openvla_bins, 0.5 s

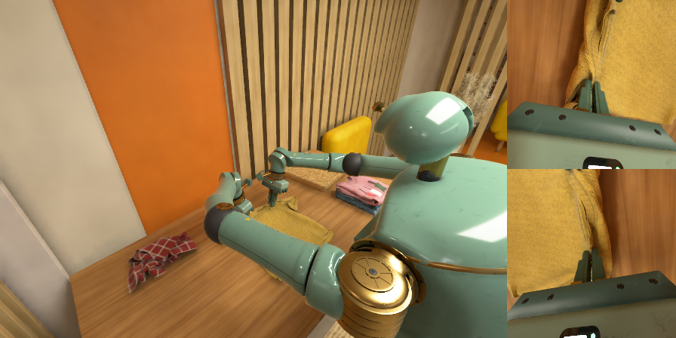R 79 151 1034, -13 94 33, -67 -33 67, 5. L -30 204 956, 26 74 62, 66 34 -67, 4. Base. Camera 1477, -6 -87 -50

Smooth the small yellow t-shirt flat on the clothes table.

113 116 145 141 123 137 7 112 116 145 140 123 136 9 128 128 128
